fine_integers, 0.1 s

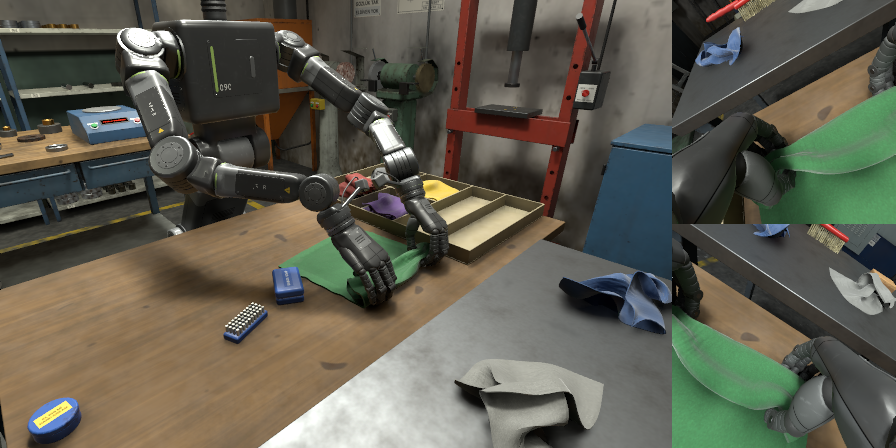R 625 -84 820, -3 17 -98, 100 0 -3, 48, tips 15 15 125, 21 78 125, 4 79 125, -13 79 122, -28 82 109. L 631 76 819, -2 -18 -98, -100 0 2, 13, tips 17 -37 120, 21 -64 124, 4 -67 124, -13 -66 122, -28 -68 109. Base. Camera 1051 -616 1272, -64 64 -42, 71 70 -2
62513,-8396,82039,-21166,-21172,-1553,4822,1515,1535,12472,2114,7785,12538,415,7929,12520,-1291,7925,12182,-2766,8184,10929,63064,7600,81884,21193,-21181,1646,1279,1660,-3748,12043,2103,-6372,12357,412,-6681,12360,-1260,-6586,12181,-2764,-6786,10916,0,0,0

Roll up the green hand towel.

62919,-8452,81995,-21175,-21175,-1554,2269,1665,3968,11922,2064,6526,12336,415,7195,12368,-1290,7315,12181,-2764,7532,10930,63377,7651,81852,21173,-21152,1605,1041,1627,-3862,12097,2102,-6060,12347,411,-6435,12363,-1258,-6383,12176,-2752,-6578,10916,1,-4,0
